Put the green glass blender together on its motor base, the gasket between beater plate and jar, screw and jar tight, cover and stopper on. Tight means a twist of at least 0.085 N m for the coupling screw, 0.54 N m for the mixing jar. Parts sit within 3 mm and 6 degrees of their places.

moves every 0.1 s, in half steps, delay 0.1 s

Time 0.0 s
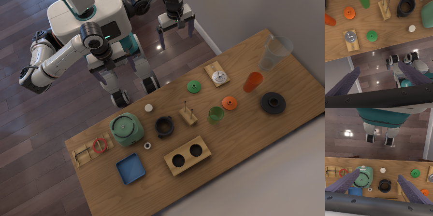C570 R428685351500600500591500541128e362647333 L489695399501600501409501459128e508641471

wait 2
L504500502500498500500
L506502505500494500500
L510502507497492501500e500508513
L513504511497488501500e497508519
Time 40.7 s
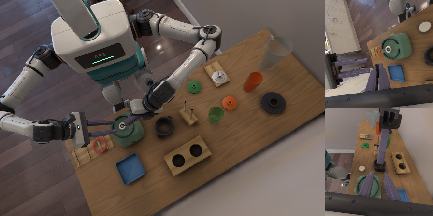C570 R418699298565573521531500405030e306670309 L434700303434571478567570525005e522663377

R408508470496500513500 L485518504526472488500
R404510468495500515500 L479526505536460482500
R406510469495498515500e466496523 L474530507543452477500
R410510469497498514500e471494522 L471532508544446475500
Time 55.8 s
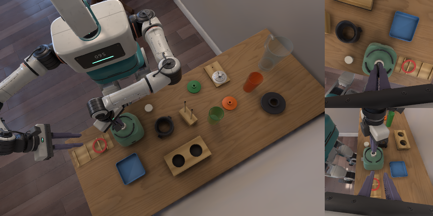C570 R383702286552584517531500405030e292670318 L418726308500600501457501410005e483662344

L499502502499394502500
L499500502499394502500
L501498503500396500500
L502500501500396500500
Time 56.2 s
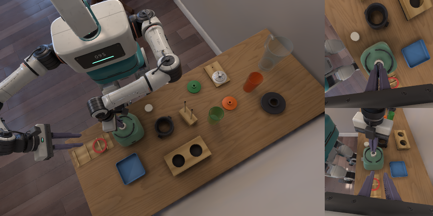C570 R383702286552584517531499405030e292670318 L418726308499600500536501407005e483659345

L500502500500394500500
L500500500500394500500
L500500500500396500500
L498500499500396500500
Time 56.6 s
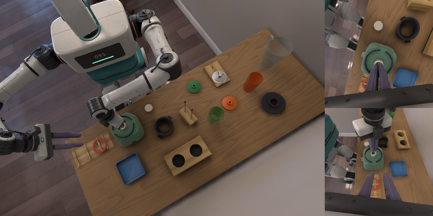C570 R383702286552584517531499405030e292670318 L418726308499600500592501462005e483656346

L498500499500396500500e493476505
L498498499500396500500
L500500500500394500500
L500500500500394500500
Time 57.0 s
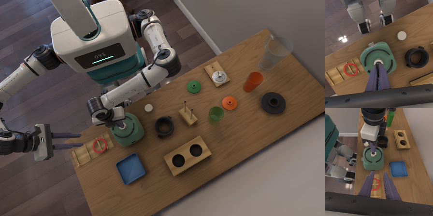C570 R383702286552584517532499405030e292670318 L418726308499600499592501540005e481652347

L499500502500396500500
L499500502500396500500
L500500500500402500500
L500506500500440500500
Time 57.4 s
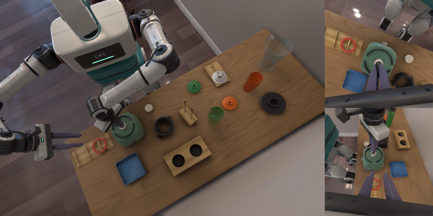C570 R383702286552584517531499405030e292670318 L417727309500600499535501594005e480647348

L501510498500480500500
L500508500
hold
hold
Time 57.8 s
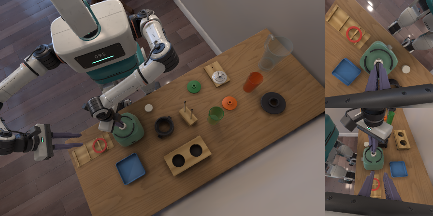C570 R383702286552584517531499405030e292669318 L417727308501600499517501598005e480647348

L500506500500522500500
L500506500500560500500
L500506500500586500500
L500504500502594501500
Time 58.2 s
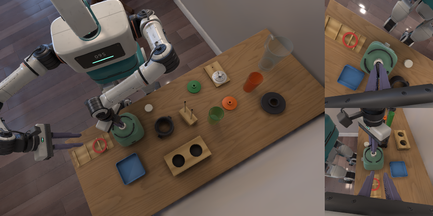C570 R383702286552584517531499405030e292670318 L418727308501600498553501585005e480649348

L500504500502594501500
L500506500500594500500
L500506500500594500500
L500506500502594501500
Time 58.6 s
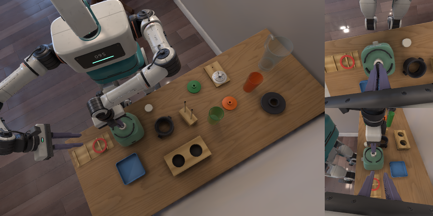C570 R383702286552584517531499405030e292670318 L418727308500600499595501530005e482654346

L500504500502594501500
L500506500500594500500
L501506503500594500500
L501506503502594501500
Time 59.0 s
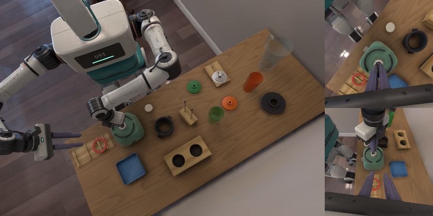C570 R383702286552584517531499405030e292670318 L418727308499600499592500461005e483657345

L502506501502594501500
L502504501501594498500
L502504501501594498500
L502504501503594499500
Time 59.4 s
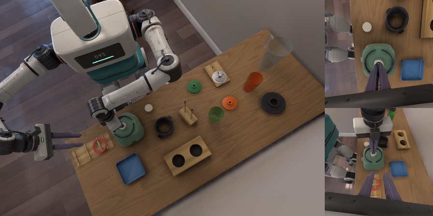C570 R383702286552584517531499405030e292670318 L417728308499600500544500410005e483661345

L502506501502594501500
L502506501500594500500
L502506501501594498500
L502506501501596498500
